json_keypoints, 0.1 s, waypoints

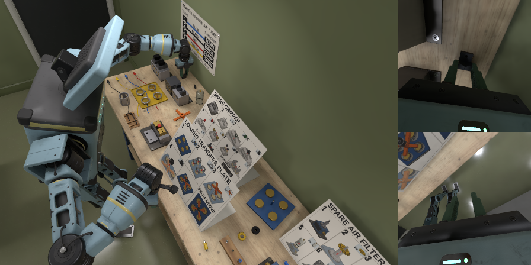R 325 -347 171, 0 0 -100, 0 -100 0, 31. L 510 588 33, 1 0 -100, 92 39 1, 30. Base. Camera 399 -783 1170, 11 61 -79, 99 -10 6
{"right": {"points": [325.1, -347.0, 290.8, 325.0, -321.0, 170.9, 324.9, -372.1, 170.7]}, "left": {"points": [508.6, 588.5, 153.0, 532.6, 597.7, 33.2, 487.0, 578.5, 32.8]}, "base": [0.0, 0.0, 0.000]}

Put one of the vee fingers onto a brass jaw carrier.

{"right": {"points": [324.0, -346.5, 290.7, 324.9, -320.7, 170.8, 324.9, -371.8, 170.7]}, "left": {"points": [508.0, 586.1, 166.0, 518.7, 591.5, 46.1, 498.7, 582.9, 45.9]}}
